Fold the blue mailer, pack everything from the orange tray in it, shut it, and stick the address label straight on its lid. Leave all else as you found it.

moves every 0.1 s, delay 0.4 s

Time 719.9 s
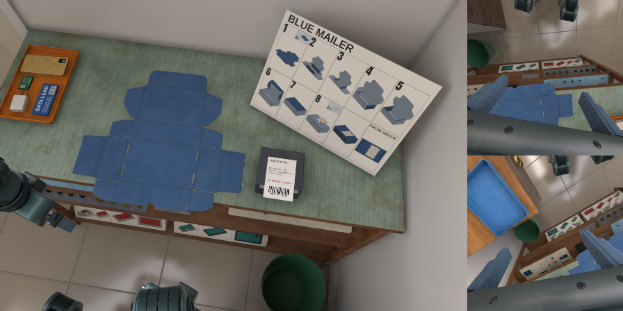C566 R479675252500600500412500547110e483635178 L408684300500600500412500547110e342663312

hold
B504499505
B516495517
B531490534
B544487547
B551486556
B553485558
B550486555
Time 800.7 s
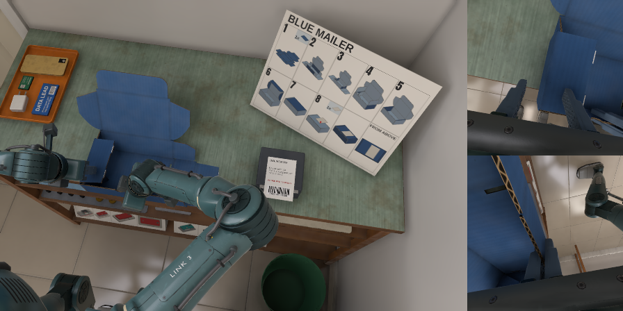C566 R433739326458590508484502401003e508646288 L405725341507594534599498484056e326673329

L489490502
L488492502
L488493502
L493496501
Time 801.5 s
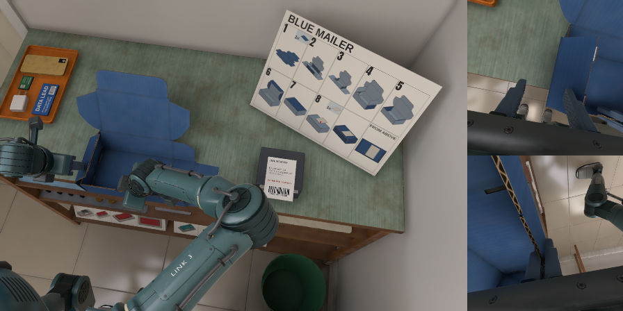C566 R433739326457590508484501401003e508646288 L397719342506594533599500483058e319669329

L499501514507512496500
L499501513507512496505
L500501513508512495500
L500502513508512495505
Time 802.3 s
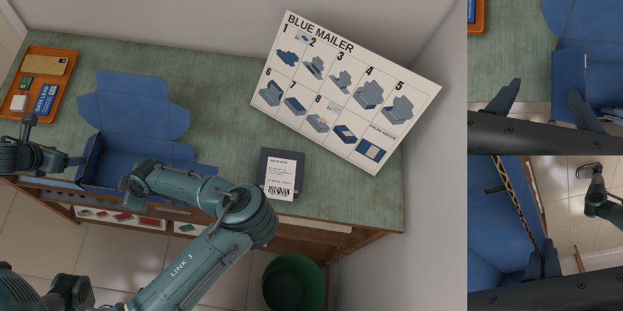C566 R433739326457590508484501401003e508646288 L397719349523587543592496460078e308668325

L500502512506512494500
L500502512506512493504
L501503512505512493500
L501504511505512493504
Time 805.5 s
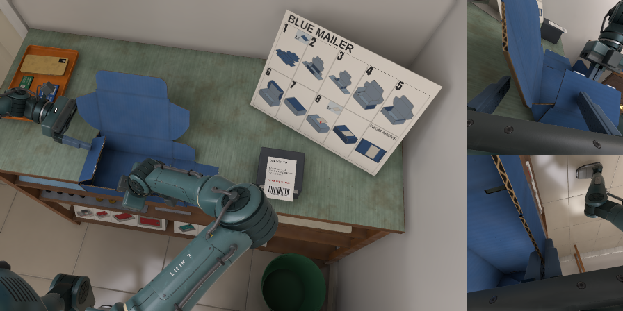C566 R433739326457590508484501401003e507646289 L412725368592529476481480404103e332660333

L500500498500500500491e494502499
L499499495500500500482
L499499494
L500498495500499500483e490500499
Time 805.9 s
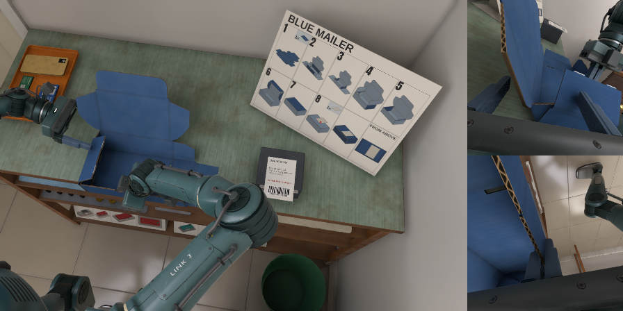C566 R433739326457590508484501401003e507646289 L412725368592530476481481404103e331660333

L500499495
L499499494500500499490
L500499493500500499500e490503498
L500500494500499500490
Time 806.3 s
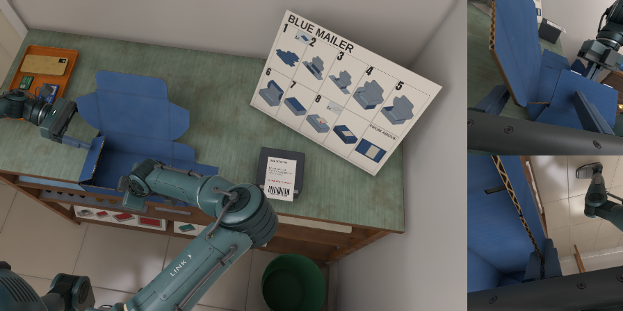C566 R433739326457590508484501401003e507646289 L412724366592529476481480404081e327660332

L500500493
L500499494500500499490e492502497
L500499494
L500499495
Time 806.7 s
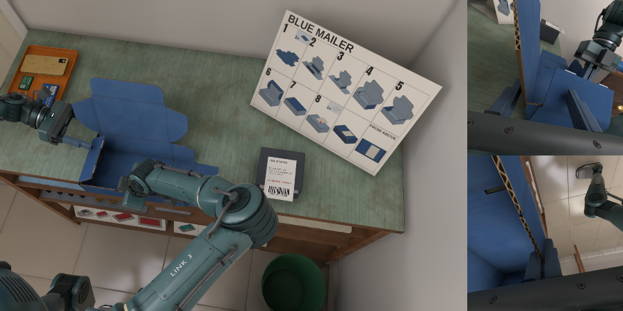C566 R433739326457590508484501401003e508646288 L412724363593528477482480404063e323660332

L500499496500500500500
hold
hold
hold
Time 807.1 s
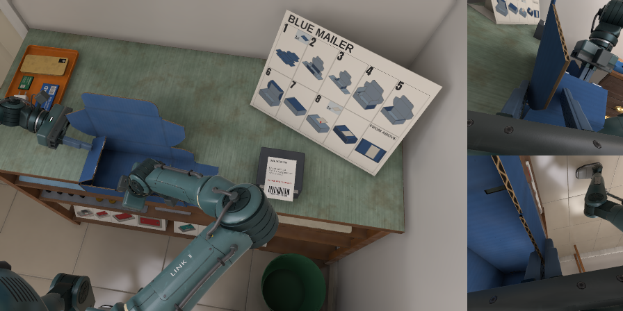C566 R433739326457590508484501401003e507646289 L411723361593528477482480404048e320660331

hold
L501501500500499500500
L503502499500498499500
L504502499500498498500
L504502499500498499500
L504502499501497499500
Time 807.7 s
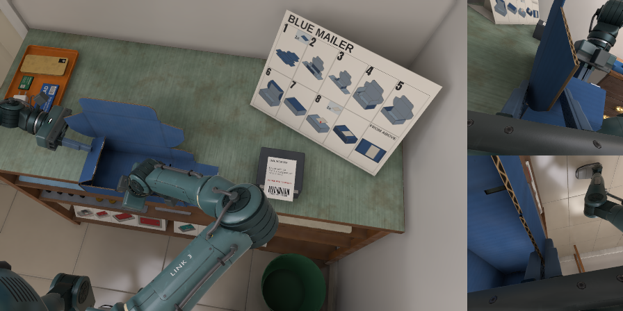C566 R433739326457590508485501401003e507646289 L411723360593528477482480404049e320660331

L504502498501497499500
L503504498500498499500
L503505499500498499500
L503505500
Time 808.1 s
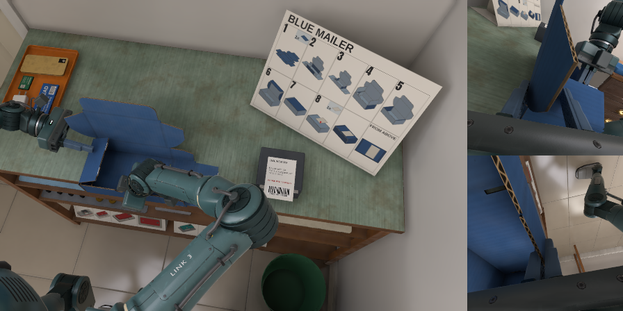C566 R433739326457590507485501401003e507646289 L413723360595526481485481403049e319662330

L502505500501499500500
L501506500501499500500
L500507500501498500500
L500507500
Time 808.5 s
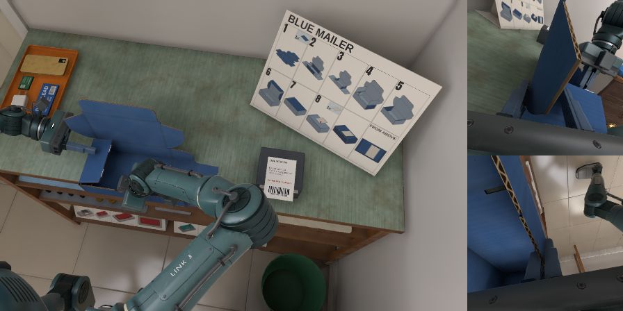C566 R433739326457590508485501401003e507646289 L414725359596524484488482402049e318664330

L500506500
L500506500
hold
hold
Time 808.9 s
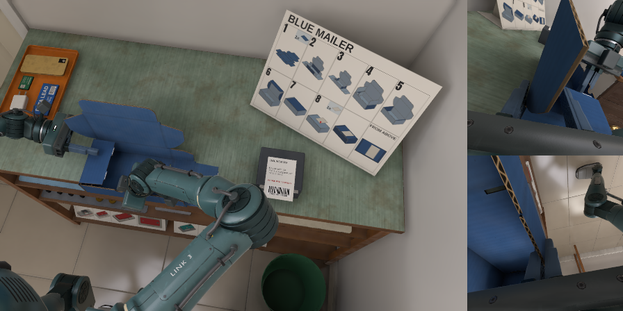C566 R433739326457590508485501401003e507646289 L414726359596524486490483402049e318665329

hold
L499502501501497501510
L499502503502495502520
L498503504502495503500
